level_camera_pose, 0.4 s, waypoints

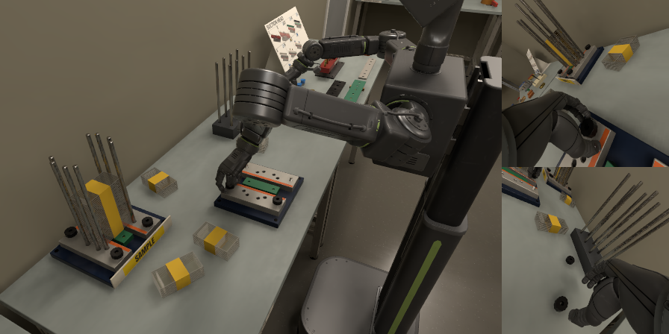R 144 603 1247, 0 100 0, -97 0 -25, 45, tips 13 11 105, 17 69 105, 3 69 105, -11 69 102, -23 71 91. L -55 637 748, 0 100 0, 78 0 63, 38, tips 13 -14 105, 20 -65 105, 5 -64 105, -9 -34 55, -18 -33 50. Base. Camera 691, 0 61 79, 100 -1 0
R536651562500600500403500475045t500500500i500500500m500500500r500500500l500500500 L486659437500600500578500563038t500500500i500500500m500500500r500500500l500500500 B500500500

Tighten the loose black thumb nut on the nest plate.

Rr500501500 L486659437500600499578500563032t500496500i500504500m500503500
